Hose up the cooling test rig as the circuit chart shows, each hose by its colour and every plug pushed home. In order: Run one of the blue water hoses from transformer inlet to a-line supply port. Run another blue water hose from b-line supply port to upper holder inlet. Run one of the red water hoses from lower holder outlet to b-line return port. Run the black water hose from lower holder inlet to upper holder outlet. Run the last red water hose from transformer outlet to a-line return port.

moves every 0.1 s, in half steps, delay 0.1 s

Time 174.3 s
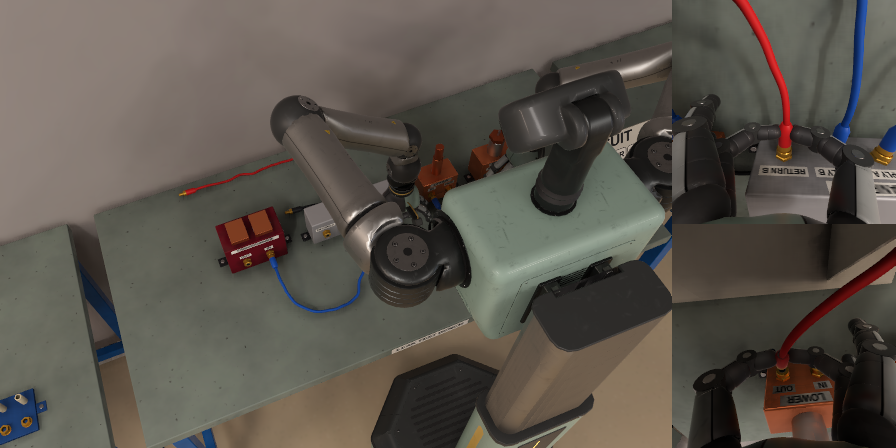C557 R600828492494600501407495463008t500484628i523578645m500510630r477578645e668718484 L522832465498600503406500465007t500515628i523422645m500490630r477411640e470713442

hold
Rm500480486
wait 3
R498498499
R497498501
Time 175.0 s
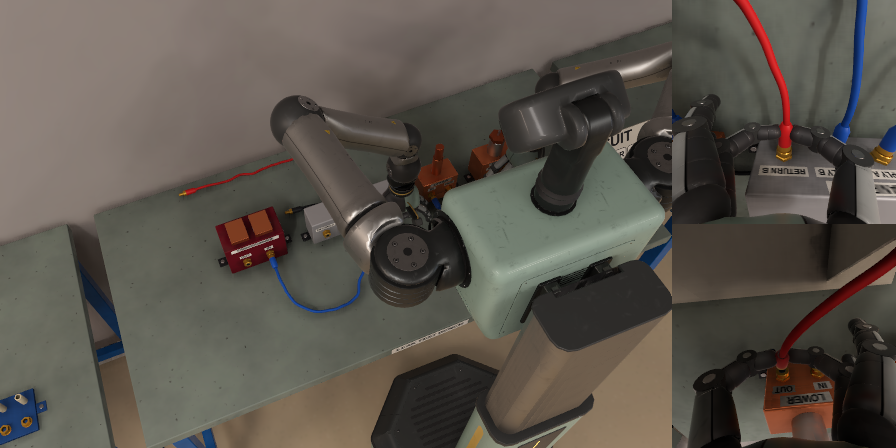C557 R600828492494600501407495463008t500484628i523578645m500510630r477578645e668718485 L522832465498600503406500465007t500515628i523422645m500490630r477411640e470713442

R497498503
R496498505
R497498503
R497496503
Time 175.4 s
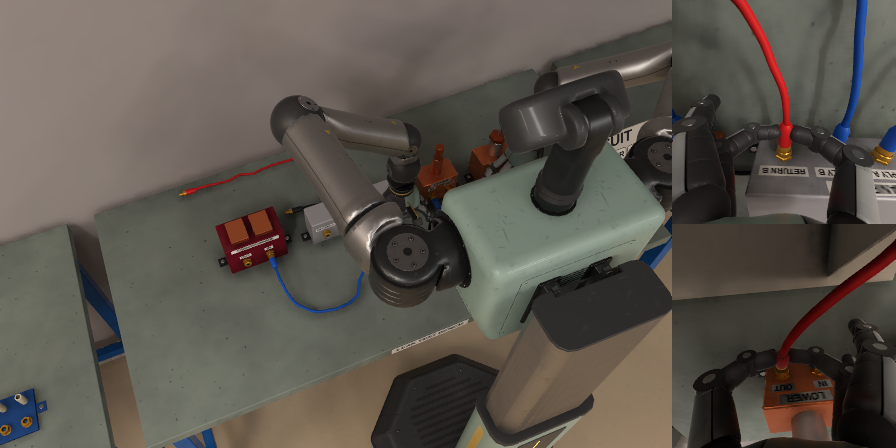C557 R599828493494600501407495463008t500484628i523578645m500510630r477578645e668718485 L522832465498600503406500465007t500515628i523422645m500490630r477411640e470713442

R497496503
R497498501
R498500499
R497500501
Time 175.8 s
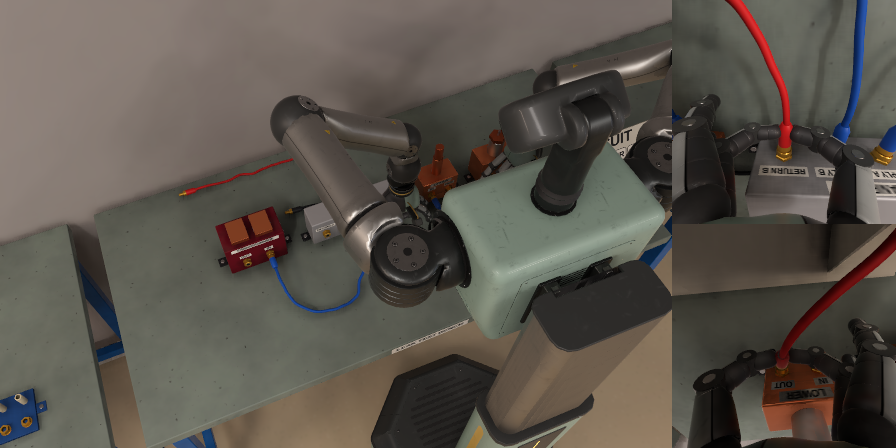C557 R599828494494600501407495463008t500484628i523578645m500510630r477578645e667718485 L522832465498600503406500465007t500515628i523422645m500490630r477411640e470713442

R499500502
R499498502
hold
R499498497 L499498497
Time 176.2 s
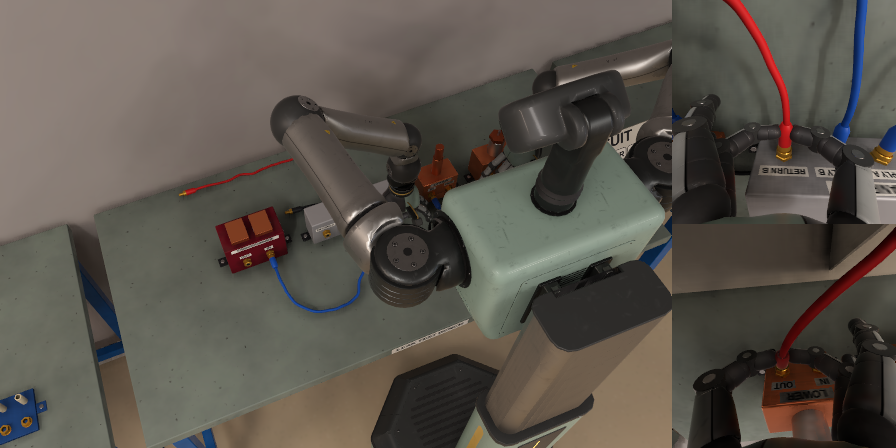C557 R599828494494600501407495463008t500484628i523578645m500510630r477578645e667719485 L522832465498600503406500465007t500515628i523422645m500490630r477411640e470713442

hold
hold
hold
hold
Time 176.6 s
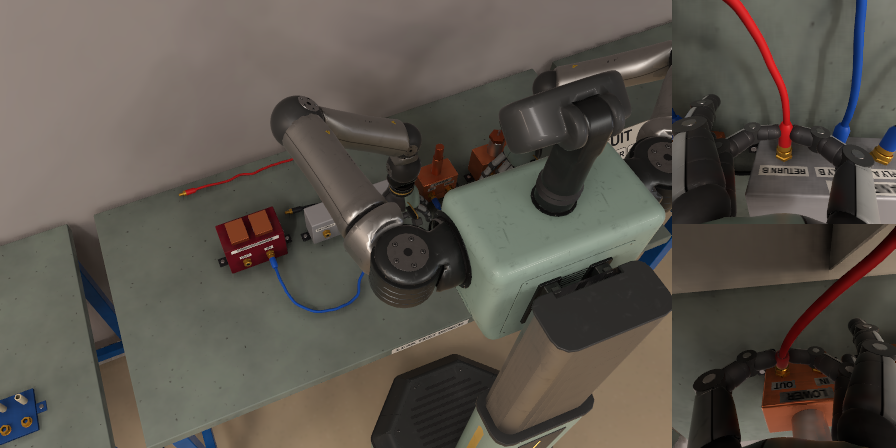C557 R599828494494600501407495463008t500484628i523578645m500510630r477578645e667719485 L522832465499600503406500465007t500515628i523422645m500490630r477411640e470713441

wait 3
R499496497
R499498497
R499500497
R499502497
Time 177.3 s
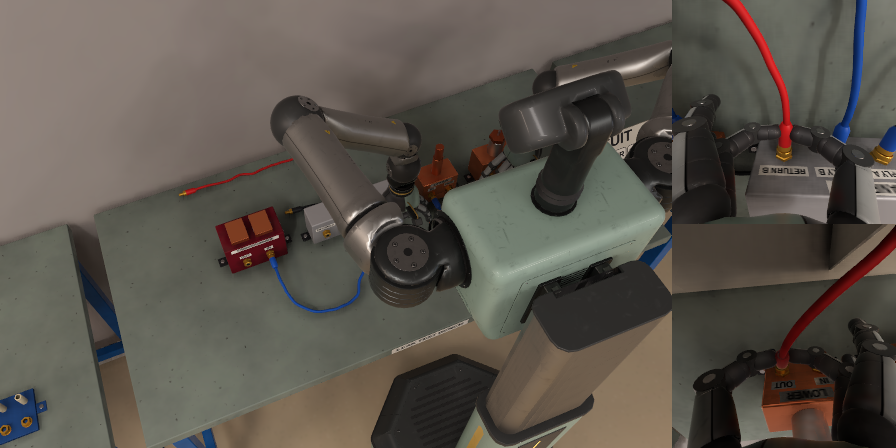C557 R599828494494600501407495463008t500484628i523578645m500510630r477578645e667719485 L522832465499600503406500465007t500515628i523422645m500490630r477411640e470713441

R499502497
R498504499
R498504499
R498504499
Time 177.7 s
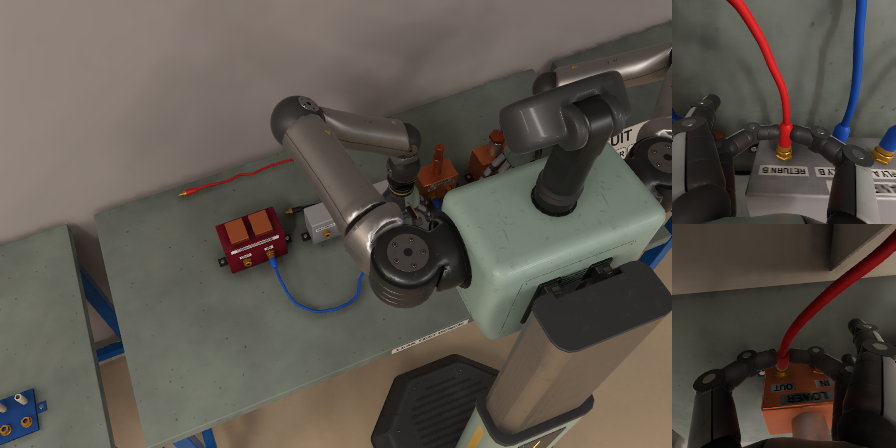C557 R599829494494600501407495463008t500485628i523578645m500510630r477578645e667719485 L522832465499600503406500465007t500515628i523422645m500490630r477411640e470713442

R498506499
R499506497
R498506499t500511495
R498506499
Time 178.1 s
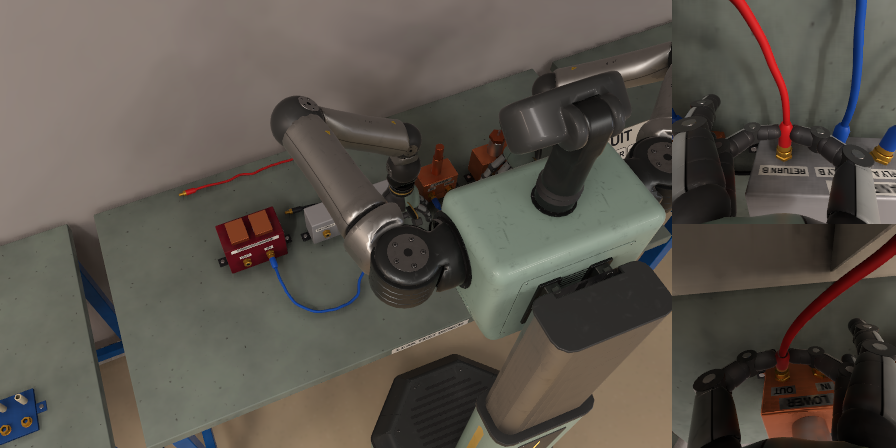C557 R599830494494600501407495463008t500485627i523578645m500510630r477578645e667720485 L522832465499600503406500465007t500515628i523422645m500490630r477411640e470713442

R498508499
R497508501
R497508501
R497506501
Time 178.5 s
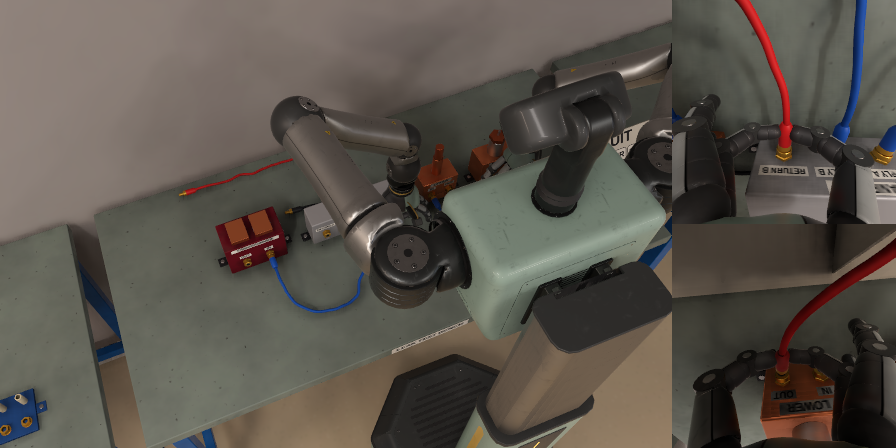C557 R599831494494600501407495463008t500485627i523578645m500510629r477578645e666720485 L522832465499600503406500465007t500515628i523422645m500490630r477411640e470713442

R497506501
R498506499
R500506500
hold
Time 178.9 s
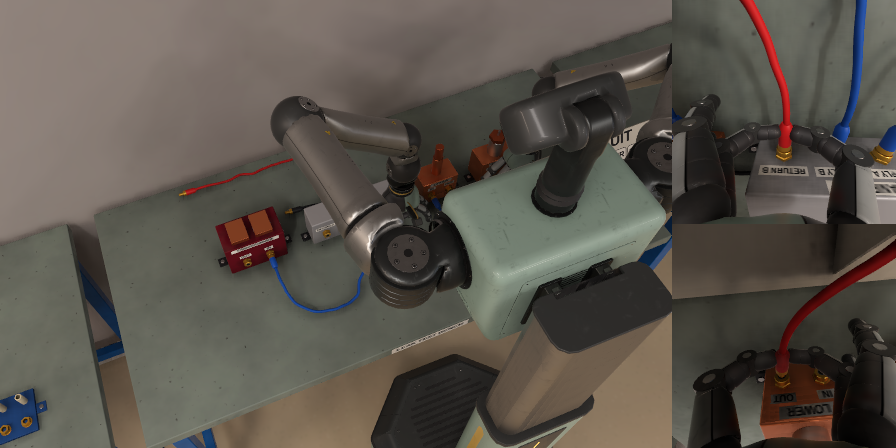C557 R599832493494600502407495463008t500485627i523578645m500510630r477578645e666721485 L522832465499600503406500465007t500515628i523422645m500490630r477411640e470713442

hold
R497502501
hold
hold
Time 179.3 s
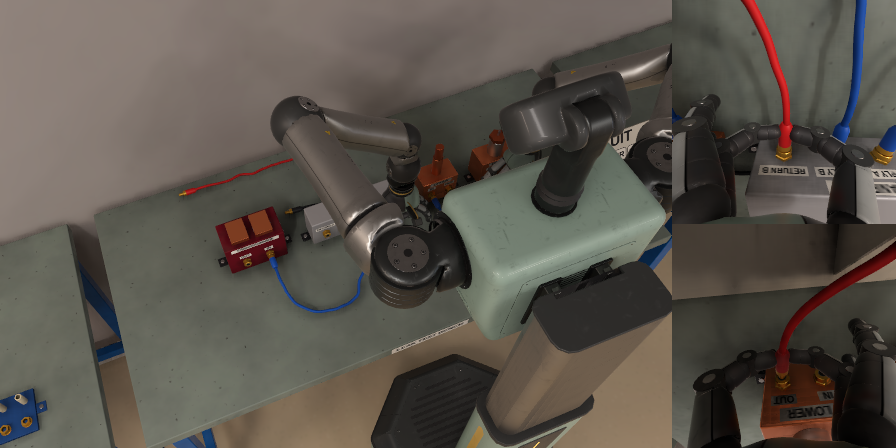C557 R599832493494600502407495463008t500485627i523578645m500510630r477578645e666721485 L522832465499600503406500465007t500515628i523422645m500490630r477411640e470713442

R498504499
R499506497
hold
R501506498
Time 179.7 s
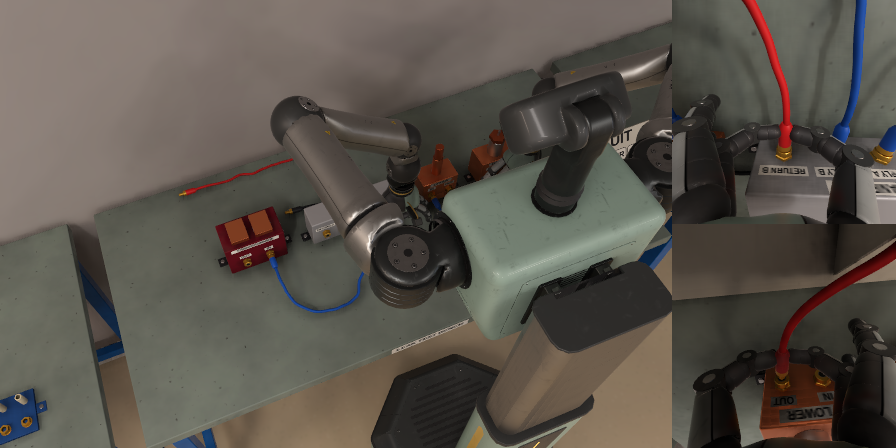C557 R599832493494600502407495463008t500485627i523578645m500510630r477578645e666721485 L522832465499600503406500465007t500515628i523422645m500490630r477411640e470713442

hold
R498504499
R498504499
hold
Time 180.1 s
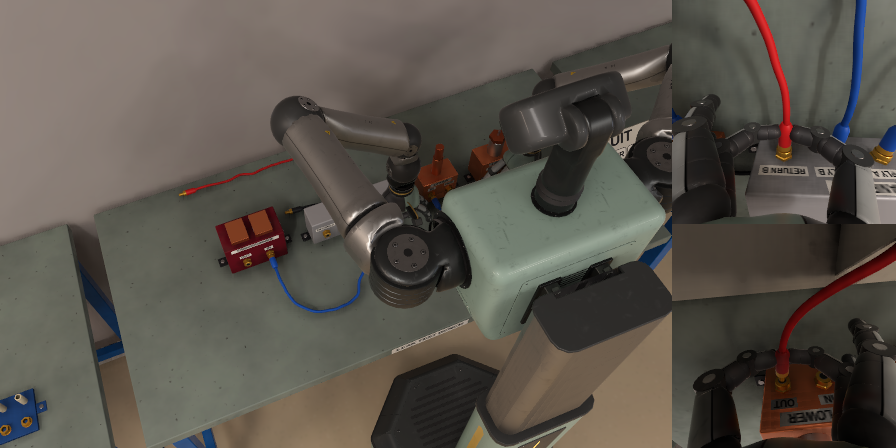C557 R599833493494600502407495463008t500485627i523578645m500510630r477578645e666722485 L522832465499600503406500465007t500515628i523422645m500490630r477411640e470713442

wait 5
Rm500479485
hold
hold
R500500500
hold
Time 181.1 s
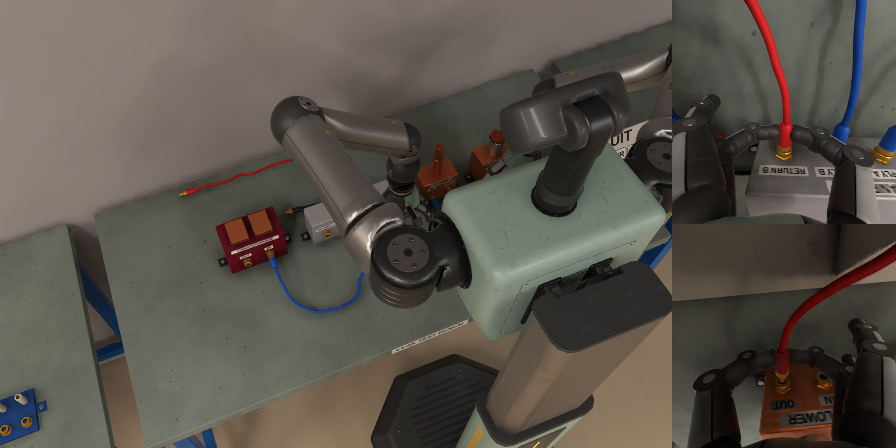C557 R599833493494600502407495463008t500485627i523578645m500510629r477578645e666722485 L522832465499600503406500465007t500515628i523422645m500490630r477411640e470713442

R497500501
R497500503
R497498503
R498498506
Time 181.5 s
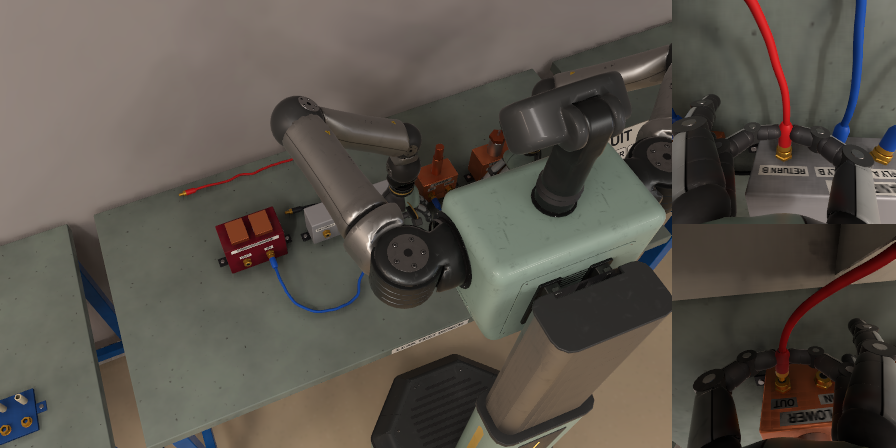C557 R599833493494600501407495463008t500485627i523578645m500510629r477578645e666721485 L522832465499600503406500465007t500515628i523422645m500490630r477411640e470713442

R497500507
R494502510
R495504509
R495502507
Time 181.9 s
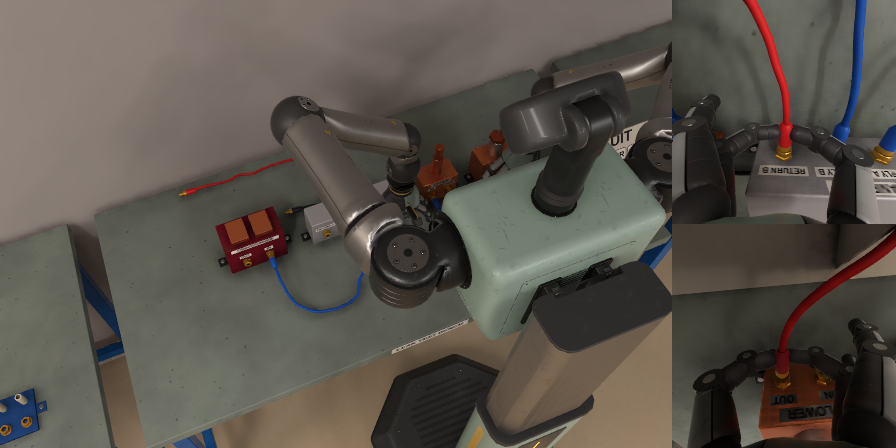C557 R599833494494600501407495463008t500484628i523578645m500510629r477578645e666721486 L522832465499600503406500465007t500515628i523422645m500490630r477411640e470713441

R495500509
R493500512
R492500514
R492500514
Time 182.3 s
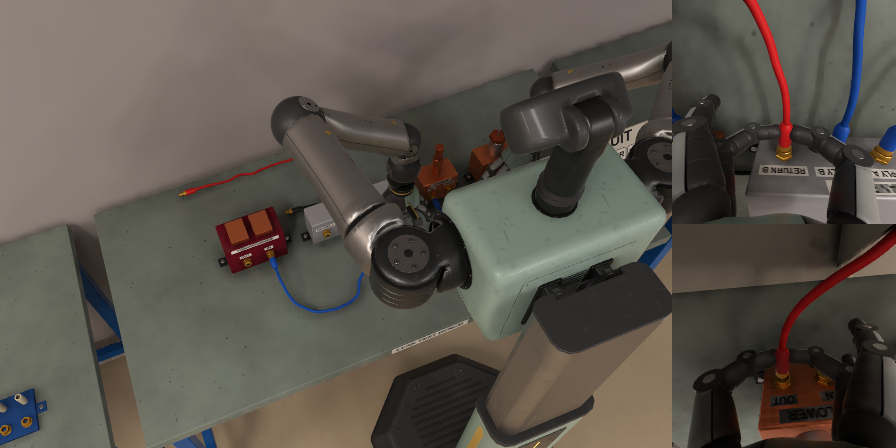C557 R599833495494600501407495463008t500484628i523578645m500510629r477578645e665722486 L522832465498600503406500465007t500515628i523422645m500490630r477411640e470713442

R492498514
R492498516
R490498520
R500498496 L498500499
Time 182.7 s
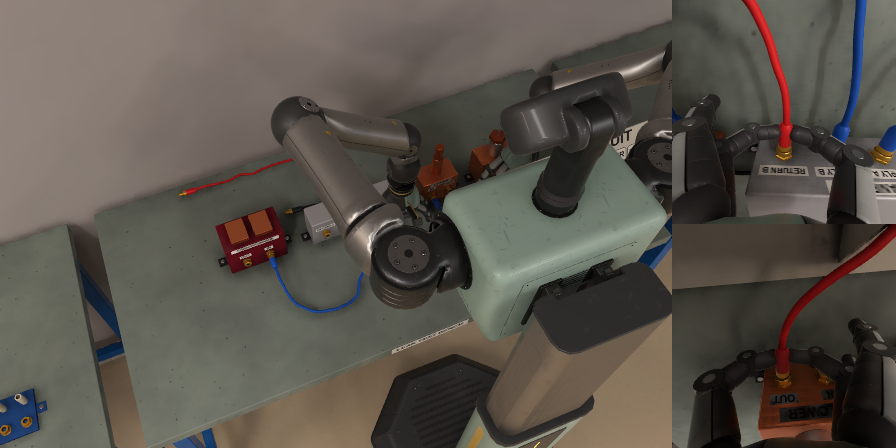C557 R598833496494600501407495463008t500484628i523578645m500510629r477578645e665722486 L522832465498600503406500465007t500515628i523422645m500490630r477411640e470713441

hold
hold
hold
hold
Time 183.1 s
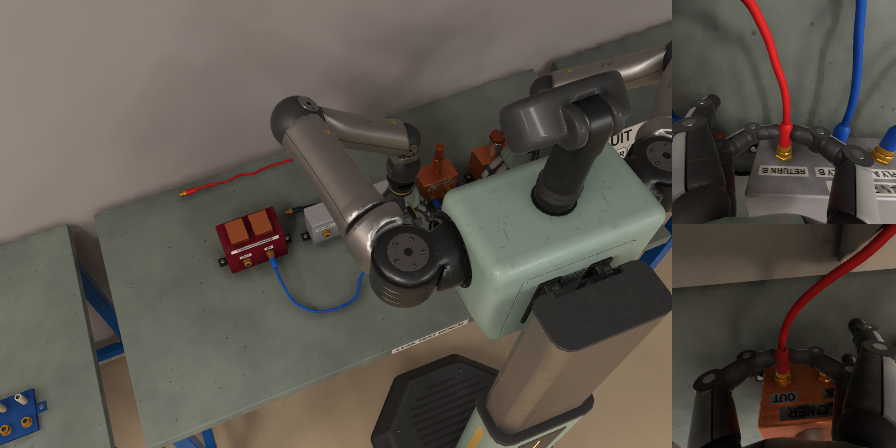C557 R598833496494600502407495463008t500484628i523578645m500510629r477578645e665722486 L522832465499600503406500465007t500515628i523422645m500490630r477411640e470713441

hold
R498498493 L498498499
hold
hold
R501498492
hold
hold
R501500492
hold
hold
R499498497500500500500
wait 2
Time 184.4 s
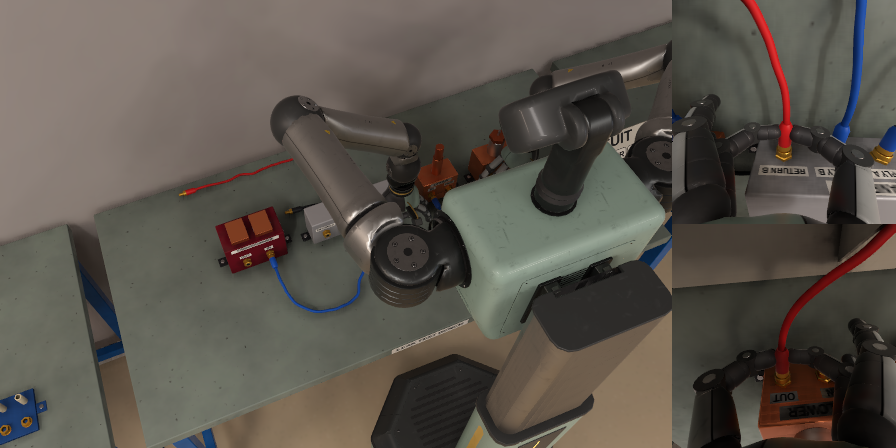C557 R598833496493600501407495463008t500484628i523578645m500510629r477578645e665722486 L522832465499600503406500465007t500515628i523422645m500490630r477411640e470713441

hold
Rt500507497m500487492 Lt500492496m500514492
Rt500501500m500497499 Lt500499499m500503499
Rt500499500m500500501 Lt500501500m500500501
Rm500500499 Lm500499500
Rt500499499m500500499 Lt500501499
Rm500500499 Lm500499499
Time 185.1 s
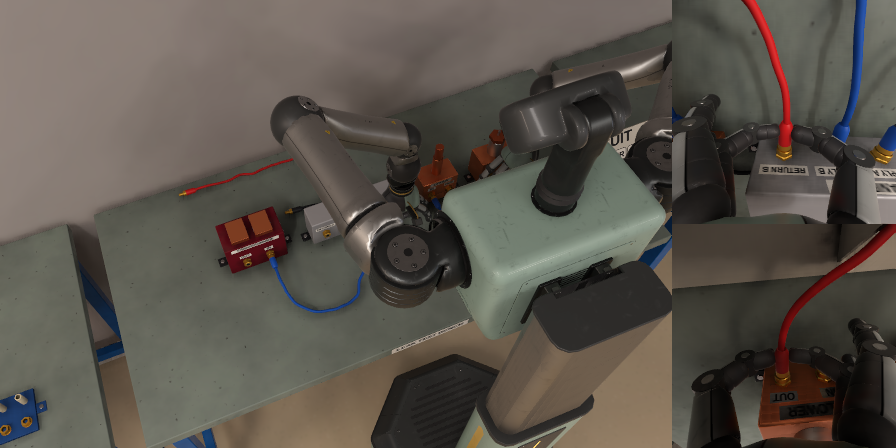C557 R598833496493600501407494463012t500482629i523578645m500512630r477578645e666722486 L522832465499600503406500465011t500517629i523422645m500488631r477411640e470713441

Rt500496500m500503499 Lt500504500m500497499
Rt500492500i500511494m500510500r500511494 Lt500507500i500489494m500491499r500494496
Rt500491501i500517491m500513500r500514492 Lt500507501i500486492m500491500r500493494
Rt500495501i500515491m500509501r500514492 Lt500503501i500486492m500495501r500493495
Rt500499501i500513491m500503501r500512492 Lt500500501i500488492r500493494
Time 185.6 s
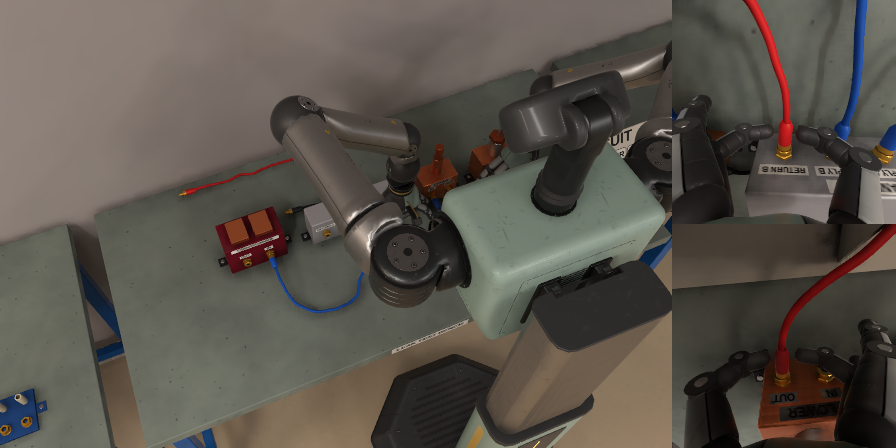C557 R598833496493600501407494463028t500475628i523590639m500521630r477588640e665722486 L522832465499600503406500465025t500523628i523413640m500480630r477407637e470713441

Rt500502500i500509492r500510493 Lt500498500i500490493r500492494
Rt500502500i500508494r500509494 Li500492494r500492493
Ri500505496r500507495 Lt500499500i500494496
Li500495496r500491492
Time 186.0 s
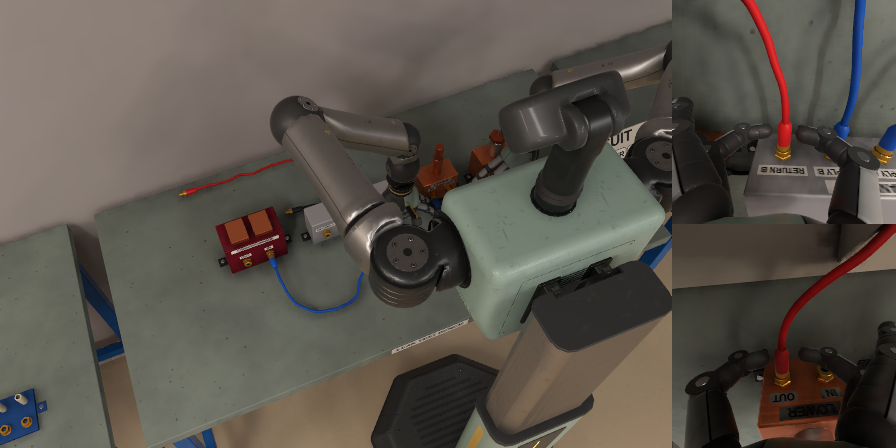C557 R598833496493600501407494463028t500476629i523601630m500522631r477601631e665722486 L522832465498600503406499465024t500521629i523401632m500480631r477404635e470713441

Lr500491492
Ri500502498 Lr500491491
R501498496 Li500498498r500490490
R501496492 L503494497r500489489
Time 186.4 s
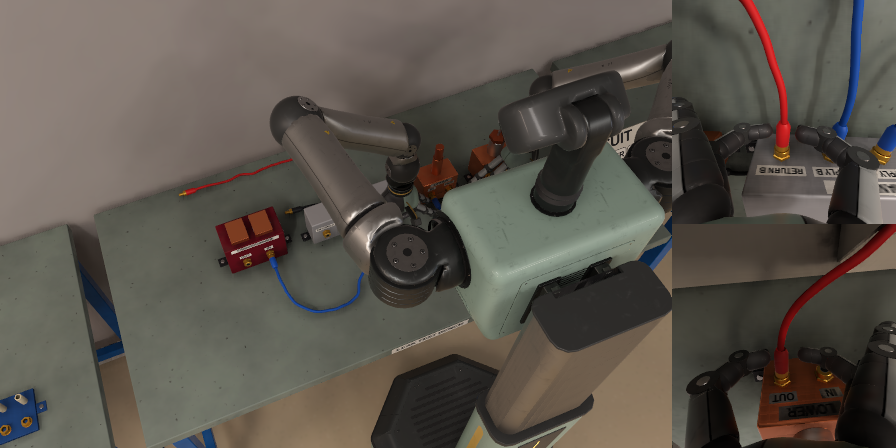C557 R598833496493600501407494463028t500476629i523600632m500522631r477602629e665722486 L521832465498600503406499465024t500521629i523400631m500480631r477402634e470713441

R502494490 L504490495501500496500r500490490
R503486493 L503484493504500495500r500490489
R502478494499500497500 L503478493505502493500r500489489
R499470497 L500470494r500493493
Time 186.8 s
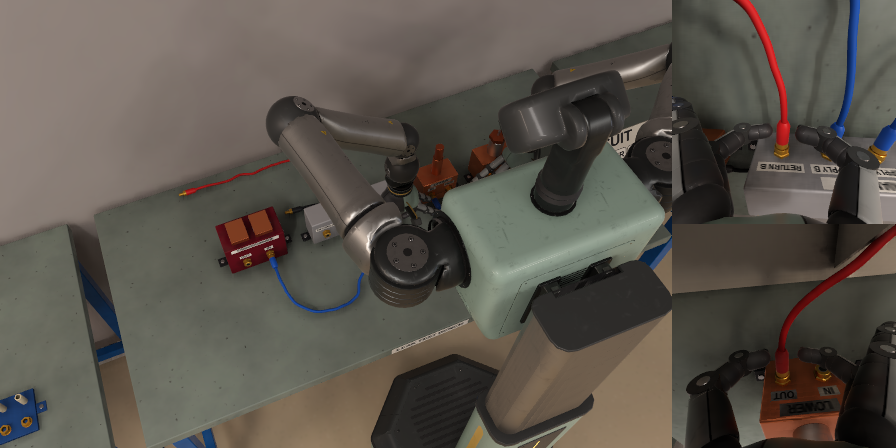C557 R599831495494600501407495463028t500476629i523601631m500522631r477602629e667721485 L522830464500600504407502465024t500521629i523399631m500480631r477398630e468713440

R496458499 L496462494501500498500r500499499
R498446499 L495452496500496500500r500501501
R500434500499500497500 L497442497499494502500
R500426500e498460499 L498436495499490504500r500499499e504452495
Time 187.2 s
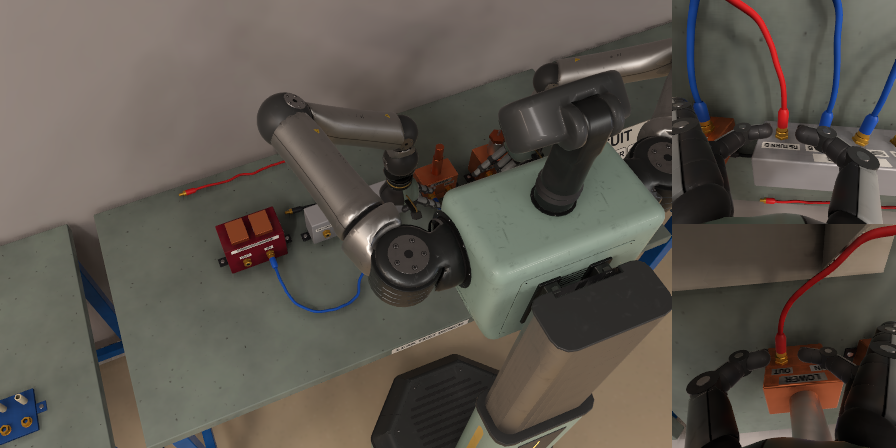C557 R599821495495600501407495463028t500476629i523601631m500522631r477602629e668717485 L522821464501600505407503463024t500521629i523399631m500480631r477398630e465707438

R497420501500502496500 L495434496499486504500
R493416502500506496500 L486438497499482504500
R491416501498510495500e485444501 L472446500497476501500
R488416504498514495500e477426500 L458452503498472499500
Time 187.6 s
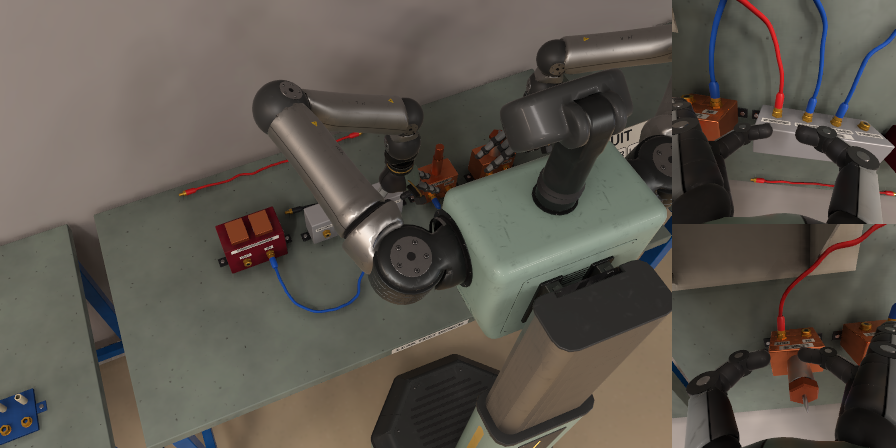C557 R598803496497600500406497466028t500476629i523601631m500522631r477602629e668708484 L520807463498600504412500452024t500521629i523399631m500480631r477399630e464697435

R488424504500518496500e475432497 L447460505500468500500
R484440502500520496500 L445472505500466500500
R482458502499522497500e471458502 L445484505500468500500
R477476504499524497500 L448496506500470500500
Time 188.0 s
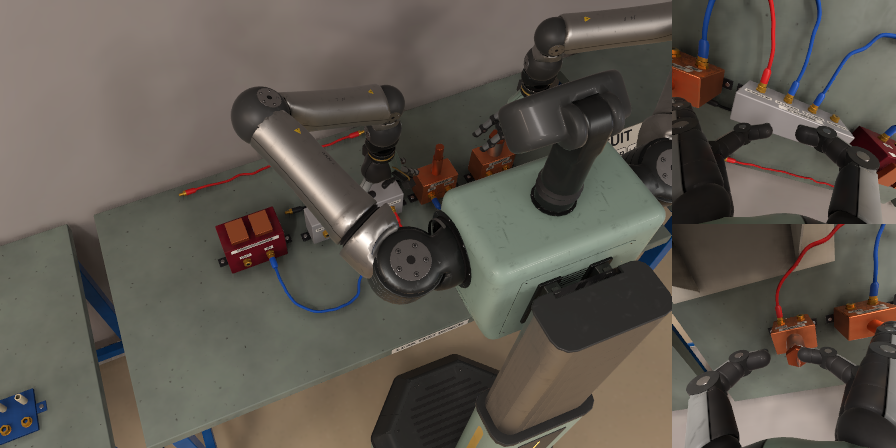C557 R595789497500600500402500479028t500476629i523601631m500522631r477602629e664695483 L508800465498600503426501432024t500521629i523399631m500480631r477399630e457693427

R470484506498526499500e463480507 L451500509500472500500
R463486503498528499500 L451502509500474500500e484504481
R459484501500530500500 L452500507500474500500
R453486499500534500500 L450496507500472500500
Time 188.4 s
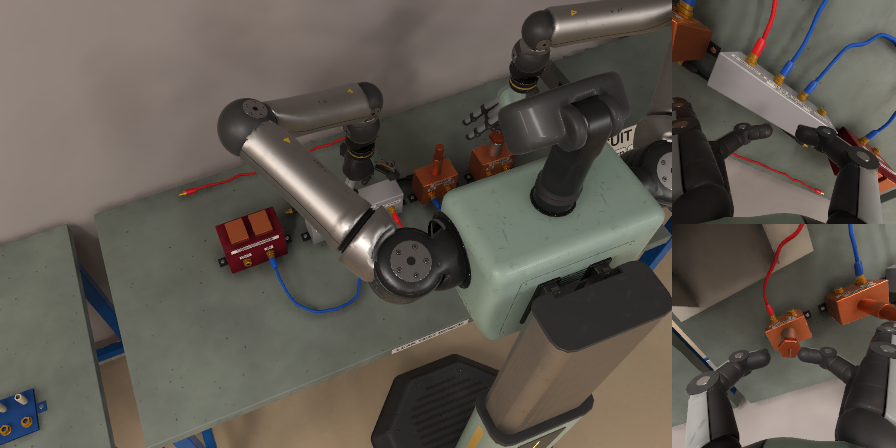C557 R588785498501600499400501500028t500476629i523601631m500522631r477602629e657689485 L497800467498600502442501418024t500521629i523399631m500480631r477399630e451694422

R449492498500536500500 L451498505500472500500
R442494501500536500500 L452498507500474500500
R442496501499534502500e441484509 L454500508500474500500
R444496500499534502500 L455500511499474502500
